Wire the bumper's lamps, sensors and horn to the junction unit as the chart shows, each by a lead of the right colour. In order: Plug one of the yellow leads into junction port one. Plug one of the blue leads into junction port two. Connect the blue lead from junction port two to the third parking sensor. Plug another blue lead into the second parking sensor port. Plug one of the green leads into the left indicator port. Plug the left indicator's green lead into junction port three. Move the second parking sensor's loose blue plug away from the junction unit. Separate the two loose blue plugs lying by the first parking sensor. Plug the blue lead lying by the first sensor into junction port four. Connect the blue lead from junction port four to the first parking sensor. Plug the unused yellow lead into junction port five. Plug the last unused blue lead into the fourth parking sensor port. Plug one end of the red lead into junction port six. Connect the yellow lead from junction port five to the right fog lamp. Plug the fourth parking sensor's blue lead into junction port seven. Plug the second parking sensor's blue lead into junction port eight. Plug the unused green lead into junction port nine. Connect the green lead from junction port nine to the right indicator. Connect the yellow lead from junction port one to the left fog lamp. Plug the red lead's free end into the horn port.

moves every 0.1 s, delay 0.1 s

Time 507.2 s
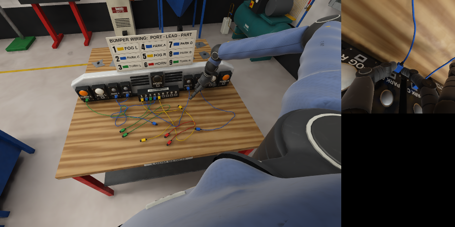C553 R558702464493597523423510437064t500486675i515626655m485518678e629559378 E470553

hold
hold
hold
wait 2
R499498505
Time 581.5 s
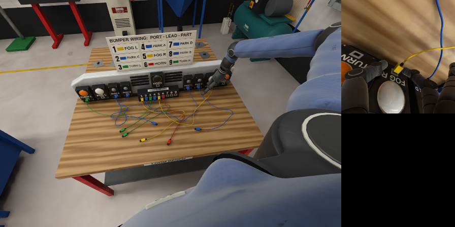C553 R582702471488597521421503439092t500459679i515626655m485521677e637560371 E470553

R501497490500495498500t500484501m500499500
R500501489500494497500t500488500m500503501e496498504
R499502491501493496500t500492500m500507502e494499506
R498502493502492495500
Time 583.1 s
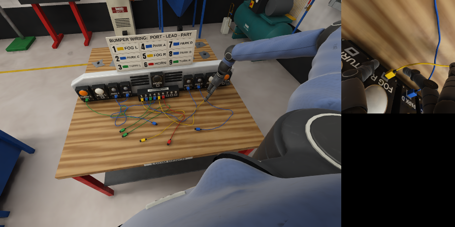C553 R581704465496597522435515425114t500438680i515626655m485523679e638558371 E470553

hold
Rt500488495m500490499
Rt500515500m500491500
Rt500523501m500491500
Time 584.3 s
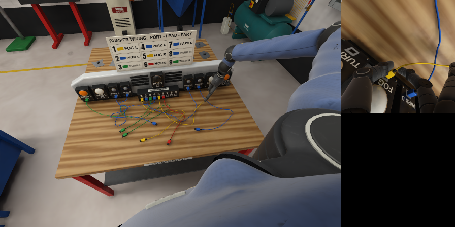C553 R581704465496597523435515425066t500480677i515626655m485511678e638558370 E470553

hold
R499498499
R500498500
R500498502
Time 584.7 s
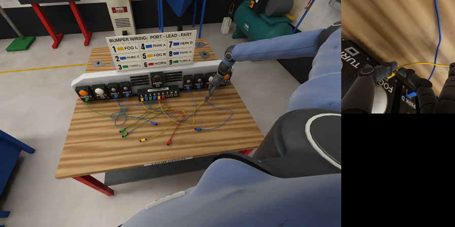C553 R581704465496597523435515425058t500488677i515626655m485511678e638558370 E470553

R501497503
R502497504
R501496509
R498496513
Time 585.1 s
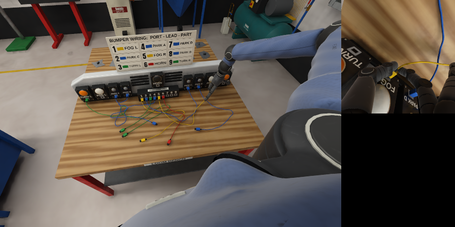C553 R582704467496597523435515425057t500489676i515626655m485511678e637558371 E470553

R496497511t500497501m500499499
Rt500493502m500497498
R497497504t500489504m500495497
Rt500485505m500493497
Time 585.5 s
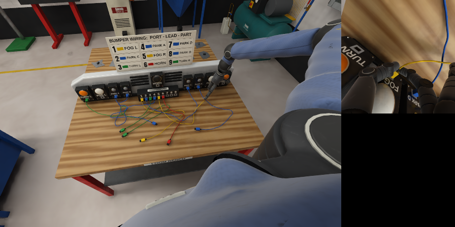C553 R582704470496597522435515425055t500492675i515626655m485513678e635559373 E470553

R497497502t500483506m500492497
R498497496t500481506m500490497
R500494489t500482505
R501484484500499500500t500501500m500491498
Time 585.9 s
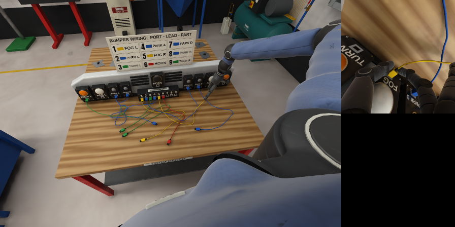C553 R581704468496597523435515425069t500475680i515626655m485508677e636559372 E470553

R499475481500497500500t500511497m500496500
R493481470500492501500t500514496m500502501
R485494459500486501500t500510497m500507502
R480503452499483501500
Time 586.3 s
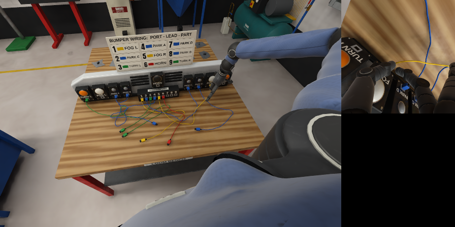C553 R580697458494597523442515420059t500484678i515626655m485504677e643556366 E470553

R479506451499482501500m500505501e512498488
R478507449499481502500
R478507449499481502500
R479507448499480502500
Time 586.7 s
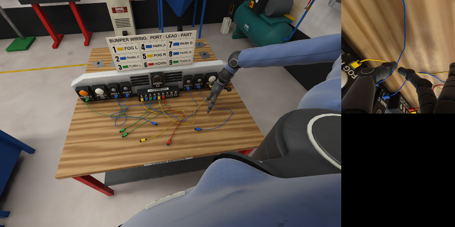C553 R571700437487597519465514407058t500487677i515626655m485510678e650555359 E470553

R479506448499480502500
R480506448498481501500
R478506449498481501500
R479507449498481501500
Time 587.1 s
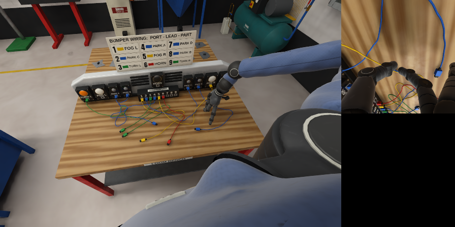C553 R562703416481597513493512401059t500487677i515626655m485511678e653556355 E470553

R479507449498481501500
R480506451499482501500
R481505455499483502500e497501503
R485504464498487501500
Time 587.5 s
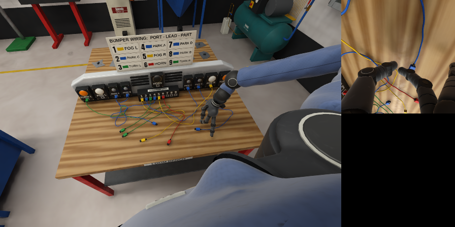C553 R553707395477597506520511403059t500487677i515626655m485511678e654557354 E470553

R489502475499491501500
R494501486499495501500
R498499495
hold
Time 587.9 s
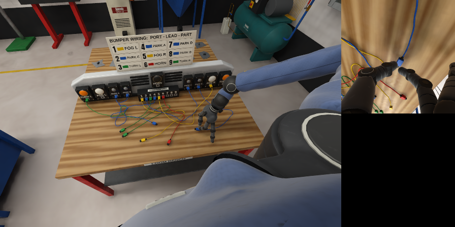C553 R550708386476597502531510405059t500487677i515626655m485511678e653557356 E470553

hold
Rt500489499m500508499
hold
Rt500490500m500509500
Rm500507501
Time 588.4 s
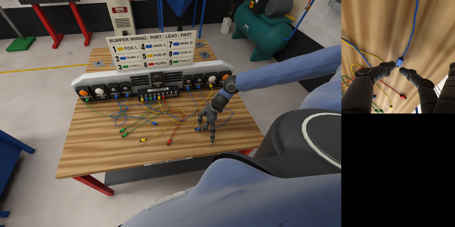C553 R549708386475597502531509405068t500480676i515626655m485515677e653557356 E470553

hold
hold
hold
hold
hold
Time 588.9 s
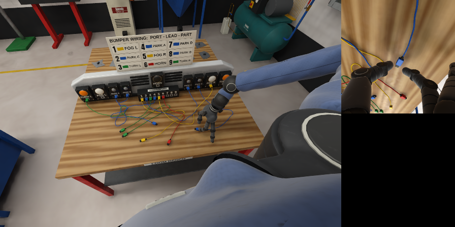C553 R549708386475597502531509405076t500476677i515626655m485522678e653557356 E470553

R501505496
R502511494500499499500
R502514494
R501513497
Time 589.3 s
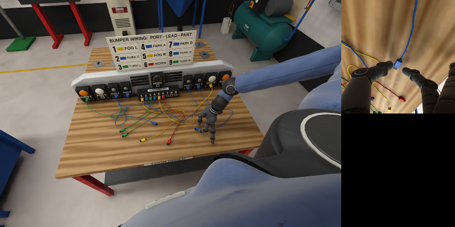C553 R550711385476597501532509406076t500476677i515626655m485522678e652558357 E470553

R500510498
R500506498
R500503498
hold
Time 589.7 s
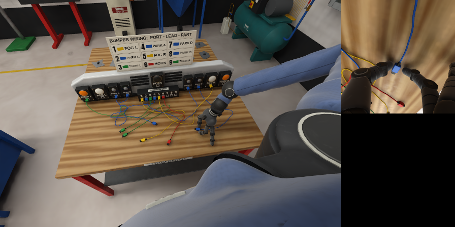C553 R550716384476597501532509406076t500476677i515626655m485522678e650560358 E470553

Rm500501500
Rm500502500
Rt500510499m500498500
Rt500512500m500492501
hold
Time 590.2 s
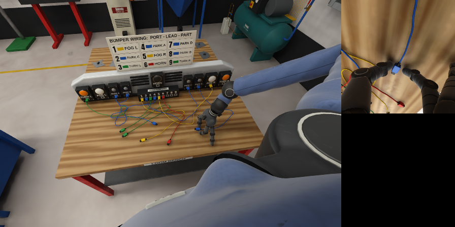C553 R550716384476597501532509406074t500477677i515626655m485522678e650560359 E470553

Rt500511500m500491500
Rt500511498m500490498
Rm500488497
Rt500508495m500484494
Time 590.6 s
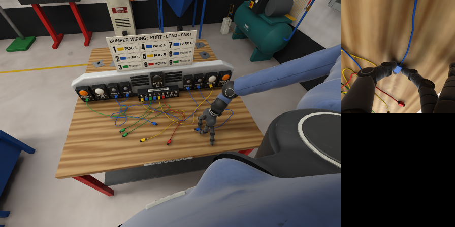C553 R550715385476597502532510406064t500486678i515626655m485518680e650560359 E470553

Rt500504495
R500501498t500499496
Rt500499496m500484494
Rm500485493
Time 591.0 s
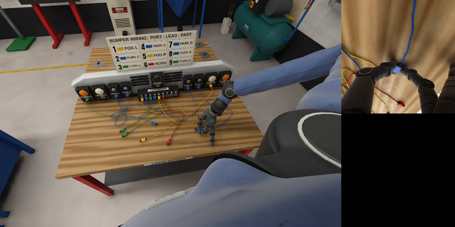C553 R550716384476597501532509406065t500483676i515626655m485515679e650560359 E470553

Rt500505497m500488494
Rt500510499m500492495
R500496499
R500489499
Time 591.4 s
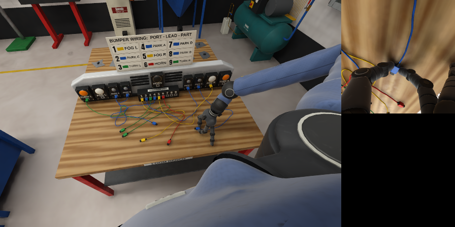C553 R550716384476597501532509406067t500479675i515626655m485512677e650560359 E470553

R499481498
R499476498
R500476498
R500484499
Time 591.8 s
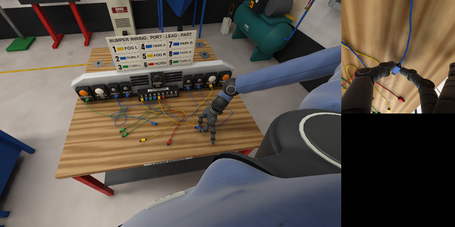C553 R550710384476597502532509406066t500482677i515626655m485514677e653558356 E470553

R499493499500500500500
hold
hold
hold
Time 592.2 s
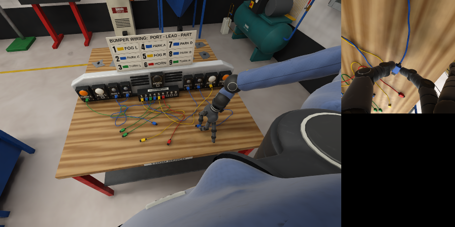C553 R550706384476597502531509406066t500482677i515626655m485514677e654557354 E470553

R493498505501506500500
R485497512501512500500
R476496521501518499500
R470495526501522498500e474504528
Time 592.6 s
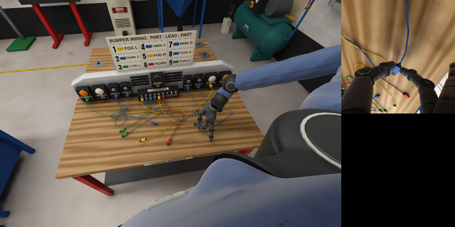C552 R547706387476597504523510403066t500482677i515626655m485514677e652558356 E470553

R466494530502525498500e469502532
R466494531502526498500e467503532
R467496530502527498500e461505533
R466496530502527498500e459506533
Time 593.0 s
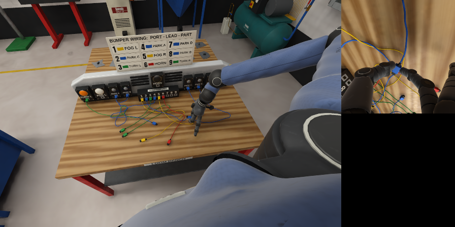C553 R534704400482597513488511401066t500482677i515626655m485514677e640559369 E470553

R465496531501527498500e456506533
R465497530501526498500e451507532
R465498531501526498500e449505531
R466499531501526497500
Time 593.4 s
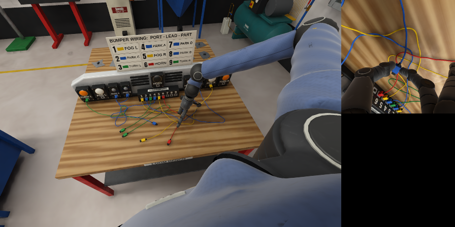C553 R520704414491597520451513414066t500482677i515626655m485514677e621562383 E470553

R467499531501526497500
R468499530500524497500
R476504529500518498500
R483509528501511499500e467508511
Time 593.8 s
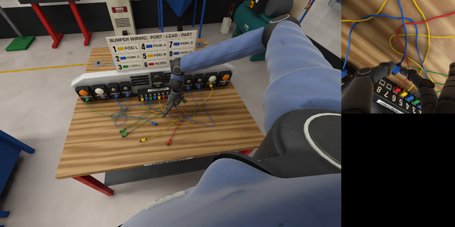C553 R507704427502598522424516437066t500482677i515626655m485514677e598564394 E470553

R491512525501505499500
R495511522
R498507512
R499501503
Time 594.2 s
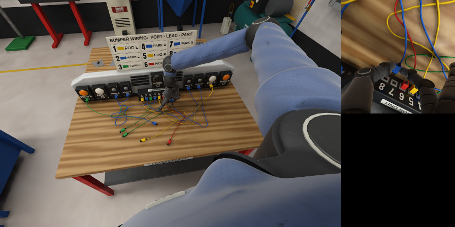C553 R502709439506598521418517446066t500482677i515626655m485514677e587567397 E470553

hold
hold
R500498499t500503500m500501501
Rt500504499m500501502
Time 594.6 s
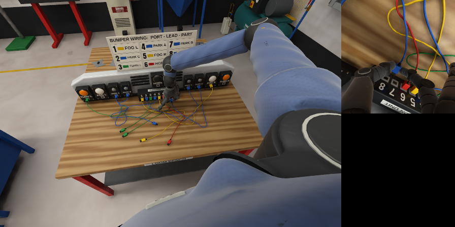C553 R502710440506597522418517446066t500482677i515626655m485514677e587568397 E470553

R500499499t500506499m500500502
Rt500507498m500498501
Rt500507498m500494499
Rm500490497
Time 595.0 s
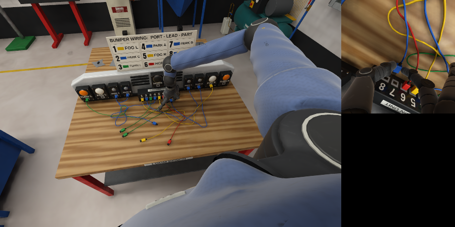C553 R502710440506597522418517446065t500485677i515626655m485519680e587568397 E470553

hold
hold
Rt500497500m500495496
Rt500495500
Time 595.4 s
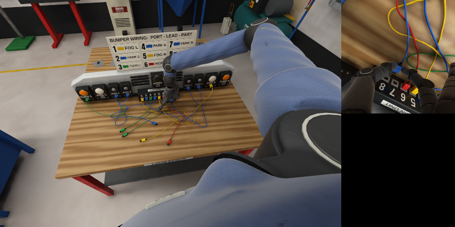C553 R502710440506597522418517446064t500486676i515626655m485519681e587568397 E470553

Rt500494500m500494496
Rt500498499m500492496
Rt500502499m500491497
Rt500507499m500493499
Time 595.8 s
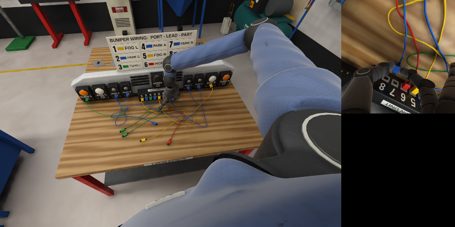C553 R502710440506597522418517446068t500479677i515626655m485514677e587568397 E470553

hold
hold
Rt500507499m500502501
Rt500509498m500503501
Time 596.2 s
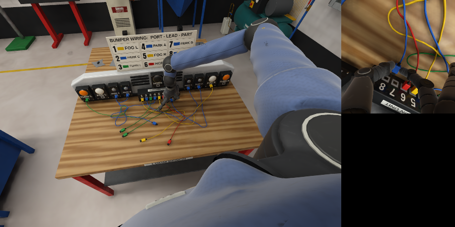C553 R502710440506597522418517446066t500481677i515626655m485514678e587568397 E470553

Rt500511497
Rt500510496m500498498
Rt500506496m500492496
Rt500501498m500486495
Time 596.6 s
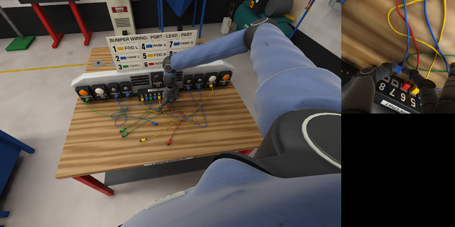C553 R502710440506597522418517446063t500488676i515626655m485521680e587568397 E470553

hold
R499498499500500502500
R498498501499500505500
R497498503499499508500
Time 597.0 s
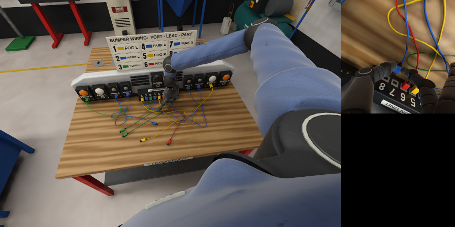C553 R502710440505597522418516446064t500485676i515626655m485517679e588568397 E470553

R496497504499498509500
R496497504500498509500
R496498504500499509500
R497498504499499509500
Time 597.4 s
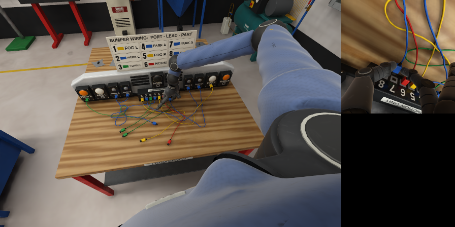C553 R500709442493598520418506444064t500485676i515626655m485517679e595568395 E470553

R496498504499498509500
R497497505500499508500
R497498506500499505500
R498498506
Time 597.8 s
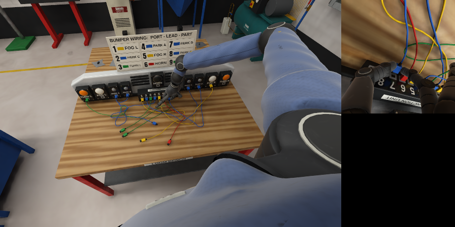C553 R498709445481596519418495443064t500484676i515626655m485517678e601569392 E470553

R499498502500500501500
hold
hold
R500498499
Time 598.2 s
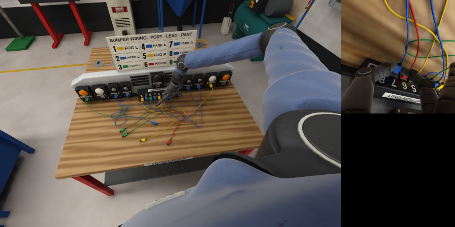C553 R497709446479596518419494442064t500484676i515626655m485517678e602570392 E470553

hold
R498499498501500498500
R498499498501500497500
R497499498501501497500e488499505
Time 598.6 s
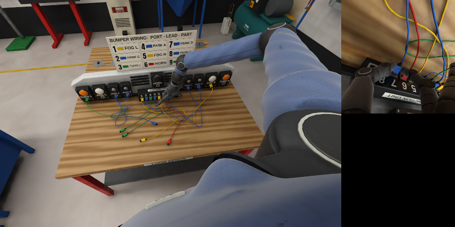C553 R497709446481596519419495442064t500484676i515626655m485517678e601570392 E470553

R498499498501501497500
R497498498501500497500
R498498498501501497500
R498498498501501497500
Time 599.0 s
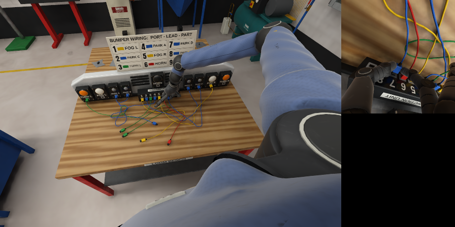C553 R497710446485597520418499443064t500484676i515626655m485517678e598569393 E470553

R498499498500500497500
R498498499500500498500
R499498499
hold
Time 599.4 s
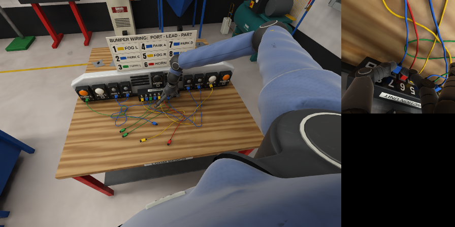C553 R496710446488597521418502443064t500484676i515626655m485517678e595569394 E470553

hold
R500498505500498500500t500499501m500496499
R500498510500496499500t500499502m500494499
R499498508t500499502m500492498
Rt500501501m500491498
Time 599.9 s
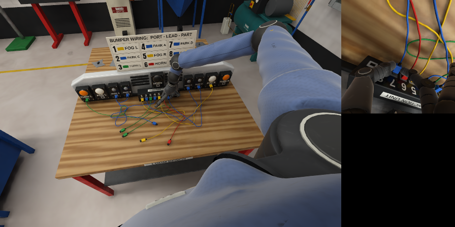C553 R497710448488597520419502441066t500482677i515626655m485516678e594569395 E470553

Rt500505499m500492498
Rt500508497
Rt500511495m500495498
Rt500513493
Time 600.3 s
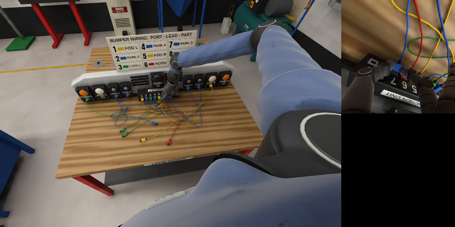C553 R496710449488597520420503440066t500481678i515626655m485514678e593569395 E470553

Rt500515492m500496498
Rt500514492
R499499499
hold
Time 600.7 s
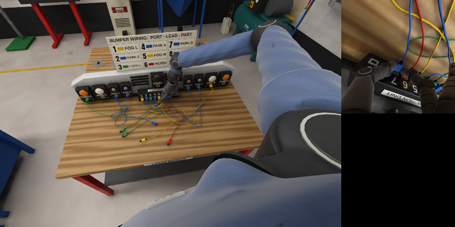C553 R496710449488597520420502440063t500486675i515626655m485517679e593569395 E470553

hold
hold
R501498493
R503498488500500500500
